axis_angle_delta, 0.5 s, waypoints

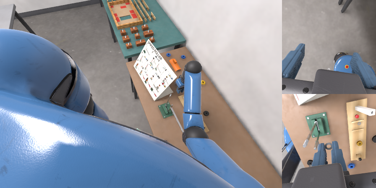R 540 12 1047, 0 0 -100, 77 -64 0, 14. L 182 517 1055, 40 15 -91, 34 -94 0, 94. Base. Camera 85 32 1747, 39 23 -89, 51 -86 0

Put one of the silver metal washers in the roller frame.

right position: -3.6 4.1 0.4; gripper: 1.0
left position: 0.0 0.0 0.0
base: 0.0 0.0 0.0
